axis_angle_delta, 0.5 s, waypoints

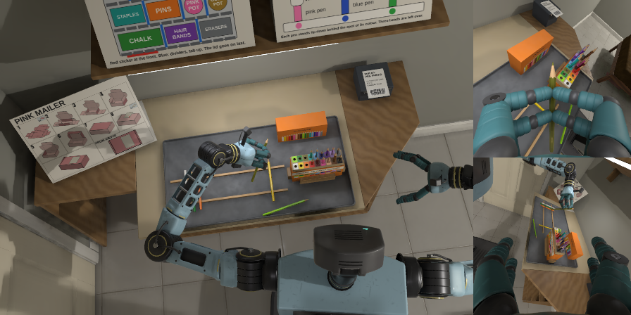R 356 -180 318, 15 88 -45, 87 10 49, 112, tips 19 -66 131, 19 66 131, -19 66 131, -19 -66 131. L 476 220 201, 33 -65 -68, -66 -68 33, 0, tips 19 7 107, 19 -7 108, -19 -7 108, -19 7 108. Base. Camera -169 115 1729, 38 12 -92, 6 -99 -10

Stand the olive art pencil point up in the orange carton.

right index: 0.0 0.0 0.0; middle: 0.0 0.0 0.0; ring: 0.0 0.0 -0.1
left position: 1.9 -11.1 5.0; rotation: -0.50 -0.86 -0.15 38.8; thumb: 0.0 -0.5 -0.4; index: 0.0 0.8 -0.6; middle: 0.0 0.8 -0.6; ring: 0.0 -0.8 -0.6
base: 0.0 0.0 0.0
